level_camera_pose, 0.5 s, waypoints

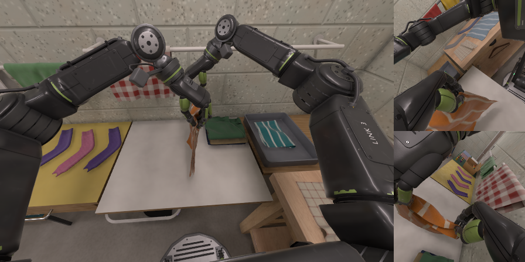R -4 270 468, 4 100 -1, -100 4 0, 0, tips 17 43 122, 21 57 125, 4 54 124, -13 52 121, -28 54 110. L -5 270 301, -1 100 0, -99 -1 17, 0, tips 16 -43 122, 20 -58 125, 4 -58 125, -13 -53 122, -28 -56 109. Base. Head -8 45. Camera 588, 0 71 70, 100 0 0
R499568367504600499400504500000t500500500i500500500m500500500r500500500l500500500 L499567325499600500401499517000t500500500i500500500m500500500r500500500l500500500 B500500500 E500500

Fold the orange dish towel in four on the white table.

R499568367503600500400503500000t500511496i499491497m501499500l501501500 L499568325t501489495i500509496m500504498 E499500
